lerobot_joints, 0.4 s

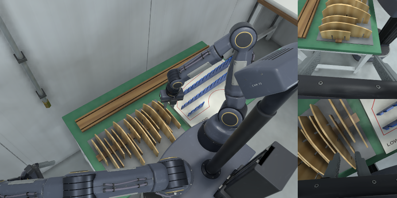R joints -13 24 15 126 -34 45 88, 326 -92 188, 0 0 -100, -55 -83 0, 30. L joints 54 49 8 48 10 109 -142, 395 510 210, -9 -76 -64, -99 11 0, 110. Torso joints 506. Base. Camera -22 465 1191, 37 -42 -83, -69 -72 5
{"right_j1.pos": -12.9, "right_j2.pos": 24.5, "right_j3.pos": 15.3, "right_j4.pos": 125.8, "right_j5.pos": -34.4, "right_j6.pos": 45.5, "right_j7.pos": 88.4, "right_grip.pos": 27, "left_j1.pos": 54.5, "left_j2.pos": 48.8, "left_j3.pos": 7.9, "left_j4.pos": 47.9, "left_j5.pos": 10.1, "left_j6.pos": 109.1, "left_j7.pos": -142.1, "left_grip.pos": 100, "t1.pos": 505.9, "forward.pos": 0.0, "left.pos": 0.0, "turn_left.pos": 0.0}

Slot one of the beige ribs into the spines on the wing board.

{"right_j1.pos": -21.3, "right_j2.pos": 36.2, "right_j3.pos": 18.5, "right_j4.pos": 113.0, "right_j5.pos": -34.3, "right_j6.pos": 50.2, "right_j7.pos": 87.0, "right_grip.pos": 27, "left_j1.pos": 54.5, "left_j2.pos": 48.8, "left_j3.pos": 7.9, "left_j4.pos": 47.9, "left_j5.pos": 10.1, "left_j6.pos": 109.1, "left_j7.pos": -142.1, "left_grip.pos": 100, "t1.pos": 505.9, "forward.pos": 0.0, "left.pos": 0.0, "turn_left.pos": 0.0}
